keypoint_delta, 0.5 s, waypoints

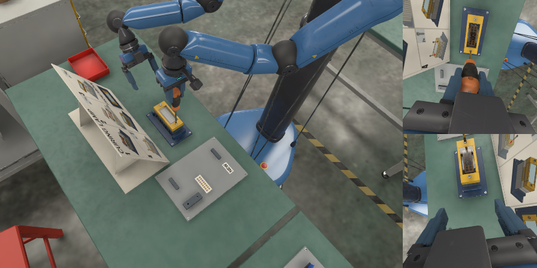R -162 871 704, 37 82 -44, -76 0 -65, 92. L -45 749 548, -1 100 -1, 81 1 58, 31. Base. Camera 1824, 5 88 48, 100 -5 0

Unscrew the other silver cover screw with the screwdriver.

R499500500 L498505501469499487535500509 B500500500
